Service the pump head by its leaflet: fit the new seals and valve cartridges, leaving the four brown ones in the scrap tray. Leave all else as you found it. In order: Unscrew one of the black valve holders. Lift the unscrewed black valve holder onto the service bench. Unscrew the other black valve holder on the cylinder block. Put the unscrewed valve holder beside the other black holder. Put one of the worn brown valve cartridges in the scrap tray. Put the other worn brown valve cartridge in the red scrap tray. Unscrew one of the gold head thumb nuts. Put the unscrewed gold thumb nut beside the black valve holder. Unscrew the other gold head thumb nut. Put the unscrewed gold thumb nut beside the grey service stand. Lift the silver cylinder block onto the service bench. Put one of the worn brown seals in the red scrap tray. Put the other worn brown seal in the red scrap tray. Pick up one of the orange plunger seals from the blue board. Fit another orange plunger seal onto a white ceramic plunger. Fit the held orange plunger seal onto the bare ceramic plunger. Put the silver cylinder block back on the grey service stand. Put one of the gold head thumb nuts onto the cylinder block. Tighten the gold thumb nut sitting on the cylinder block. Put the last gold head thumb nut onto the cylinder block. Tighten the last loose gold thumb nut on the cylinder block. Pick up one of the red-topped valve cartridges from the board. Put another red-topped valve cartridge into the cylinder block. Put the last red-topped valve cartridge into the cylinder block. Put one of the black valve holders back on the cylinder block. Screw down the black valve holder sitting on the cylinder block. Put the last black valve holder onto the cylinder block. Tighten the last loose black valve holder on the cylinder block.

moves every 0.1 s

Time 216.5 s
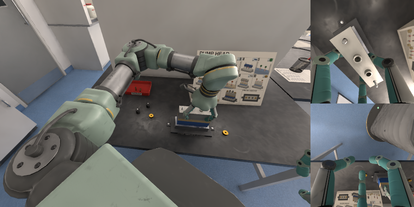C546 R586576259500600500420500560041t500471646i524514646m476514646e635545218 L546600329502599516512484598063t500523651i541476646m457476647e482545352 E537546

L496487499i493504501m509504500
L496484499i487506501m516506499
L497482499i486507500m518508498
L496483497i485512498m513508498
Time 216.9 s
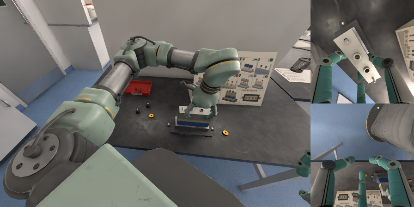C546 R586576259500600500420500560041t500471646i524514646m476514646e635545218 L546596329502599516511484598053t500522651i533475648m468475647e482543352 E537546

L497485498i488516496m506507499
L497486499i496515496m506507499
L496486500
L497484499i510504499
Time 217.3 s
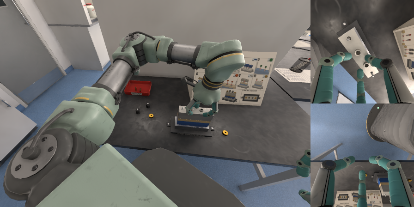C546 R586576259500600500420500560041t500471646i524514646m476514646e635545218 L545592329501599516511484598036t500511646i529484645m473479646e482540352 E537546

L498488500t500490496i515503500
L499488501i509494502
L500487501i501496501
L500487500
